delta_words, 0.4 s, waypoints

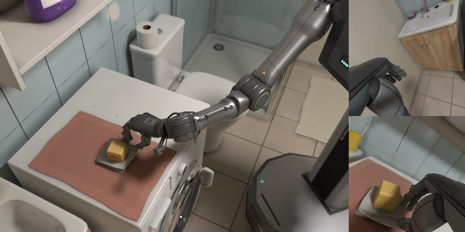R -136 934 704, -33 94 10, -78 -33 53, 21, tips 18 37 147, 28 75 149, 8 75 149, -12 48 78, -25 47 70. L 235 827 143, 0 100 0, 95 0 33, 114, tips 18 13 147, 25 -124 148, 5 -124 149, -15 -125 145, -33 -123 122. Camera 992, 1 75 67, 100 -1 0

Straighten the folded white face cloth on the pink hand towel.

R left 5 down 29 near 1 tipaway 1 tipleft 1 open 2t500498500i500501500m500501500r500500500l500500499 L right 0 tipaway 0
